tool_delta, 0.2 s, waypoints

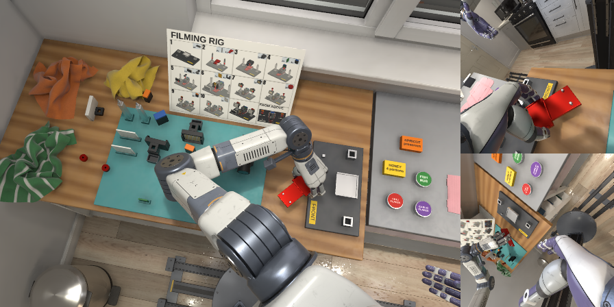R 493 861 -20, -94 -4 33, 4 97 24, 96, tips 15 -12 123, 21 106 124, 4 106 125, -13 107 122, -28 104 102. L 221 1040 248, 0 100 0, -64 0 77, 61, tips 15 -12 126, 23 -88 126, 3 -89 128, -12 -50 119, -21 -43 104. Base. Camera 1139, 0 95 31, 100 0 0

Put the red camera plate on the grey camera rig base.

R500500500 L480485498501501520485t500484499i500508500m500506500r500500500l500499501 B500500500
